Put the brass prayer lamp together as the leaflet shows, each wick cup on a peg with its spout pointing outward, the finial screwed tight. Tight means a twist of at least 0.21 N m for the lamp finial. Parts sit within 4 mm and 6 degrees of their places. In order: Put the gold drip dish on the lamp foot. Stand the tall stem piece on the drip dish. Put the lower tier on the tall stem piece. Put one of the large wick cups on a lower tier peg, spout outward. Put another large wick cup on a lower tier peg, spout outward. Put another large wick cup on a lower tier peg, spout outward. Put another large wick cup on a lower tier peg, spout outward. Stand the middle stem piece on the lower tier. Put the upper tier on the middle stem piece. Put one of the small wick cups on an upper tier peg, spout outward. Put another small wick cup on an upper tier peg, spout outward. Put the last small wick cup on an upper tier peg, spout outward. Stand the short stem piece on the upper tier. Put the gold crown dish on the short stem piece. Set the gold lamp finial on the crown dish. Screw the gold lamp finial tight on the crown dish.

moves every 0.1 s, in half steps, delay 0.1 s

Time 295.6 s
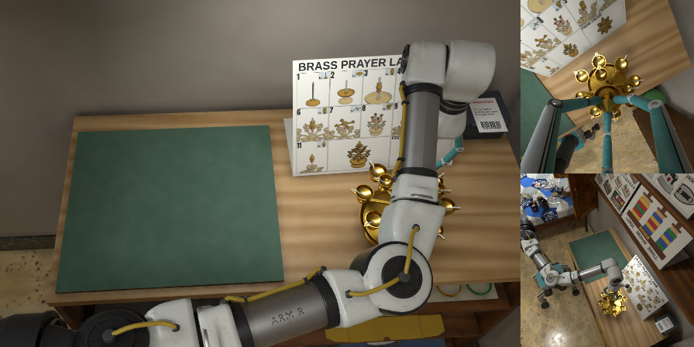C557 R584733405500600499547500412024t500482698i516510699m485509698e547684324

Rt500508498i485492495m513493496
hold
hold
hold
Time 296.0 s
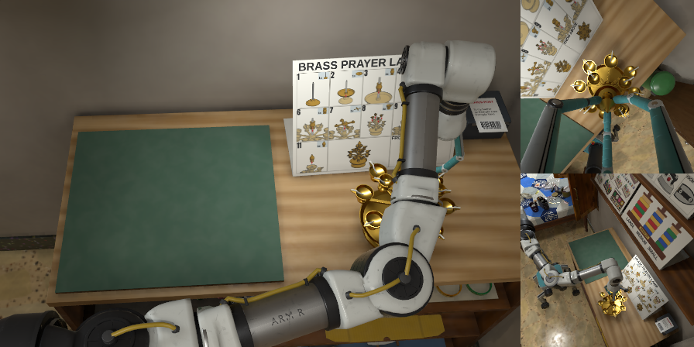C557 R584733405500600500522500402024t500481698i517510699m485509699e547684323

R497496497t500505499i492496498m507497498
Rt500501500i500500501m501500500
Rt500499500i501500500m499500500
R497498497500492500500t500498500i501501500m499501500
R497498497500456500500t500498500i501501499m498501500
R497498497500414500500t500497500i502501500m498501500
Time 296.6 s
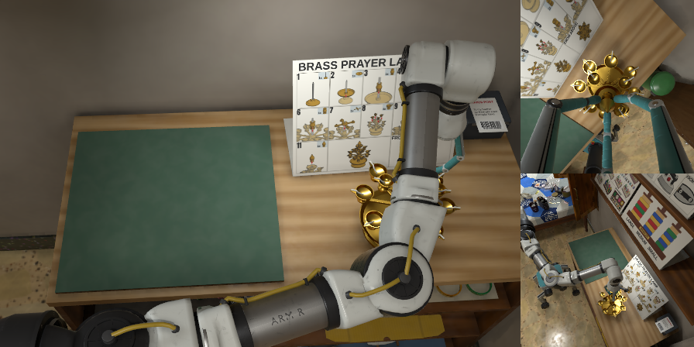C557 R584732405500600500524500403029t500479699i518511699m483510699e547684323

R497496497500380500500i502501500m498501500
R497496497500364500500t500498500i503501500m497502500
R496496498500358500500t500498500i502501500
R496496498500356500500i502501500m498501500
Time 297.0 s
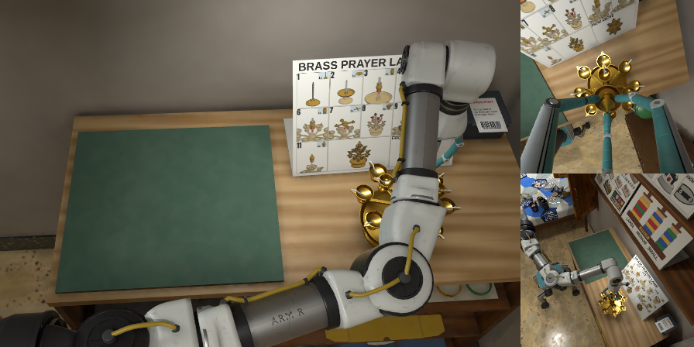C557 R584733405500600500575500434035t500476699i521512699m480512699e547684323

R496496498500356500500
R497496497500356500500t500499500m499500500
R496498495500356500500t500499500
R496498495500356500500t500499500e501496507
